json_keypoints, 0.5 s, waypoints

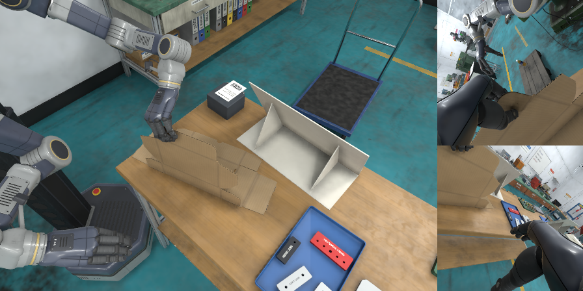R 391 -386 1044, 25 7 -97, 93 25 26, 96, tips 15 -12 123, 22 106 124, 4 107 125, -13 107 122, -28 104 102. L 503 -80 1093, 23 -27 -94, 57 82 -9, 0, tips 16 -40 124, 21 -53 126, 3 -51 125, -12 -50 121, -27 -49 109. Base. Camera 667 -589 1708, -2 61 -79, 100 3 0
{"right": {"points": [360.9, -394.2, 1159.8, 336.6, -400.3, 1028.9, 445.0, -371.9, 1058.9], "thumb": [15.1, -12.1, 123.1], "index": [21.6, 106.5, 124.0], "middle": [4.1, 107.0, 124.9], "ring": [-12.5, 106.7, 121.6], "little": [-28.1, 104.4, 102.2]}, "left": {"points": [474.6, -47.9, 1205.3, 508.2, -71.6, 1092.1, 496.8, -88.0, 1094.0], "thumb": [15.9, -39.9, 124.2], "index": [21.5, -52.6, 126.0], "middle": [3.5, -51.1, 125.0], "ring": [-12.5, -49.8, 121.1], "little": [-27.2, -49.1, 109.0]}, "base": [0.0, 0.0, 0.000]}

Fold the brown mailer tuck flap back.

{"right": {"points": [360.8, -394.5, 1159.5, 336.6, -400.6, 1028.6, 445.0, -372.2, 1058.6], "thumb": [14.9, -11.9, 123.1], "index": [21.6, 106.5, 124.2], "middle": [4.1, 106.8, 124.9], "ring": [-12.6, 106.7, 121.6], "little": [-28.2, 104.3, 102.2]}, "left": {"points": [432.0, -71.9, 1204.9, 468.2, -91.4, 1091.7, 457.8, -108.5, 1093.1], "thumb": [18.4, -67.5, 110.8], "index": [19.6, -35.8, 118.6], "middle": [4.2, -45.1, 122.0], "ring": [-12.1, -47.2, 120.4], "little": [-27.3, -48.9, 109.5]}, "base": [0.1, -0.1, 0.000]}
